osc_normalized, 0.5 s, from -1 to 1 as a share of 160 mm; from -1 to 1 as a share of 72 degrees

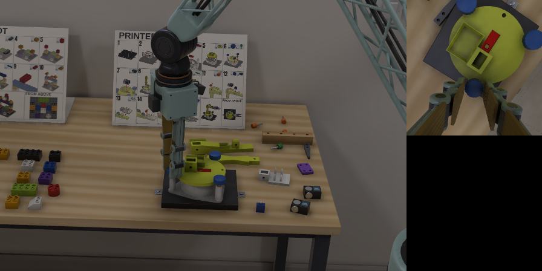R 643 -340 900, 0 0 -100, -42 91 0, 34. Base. Camera 579 1164 1813, -1 -88 -48, -100 -1 4

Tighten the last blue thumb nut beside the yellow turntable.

[-0.007, -0.006, 0.000, -0.001, 0.004, 0.000, 0.81, 0.000, 0.000, 0.000]
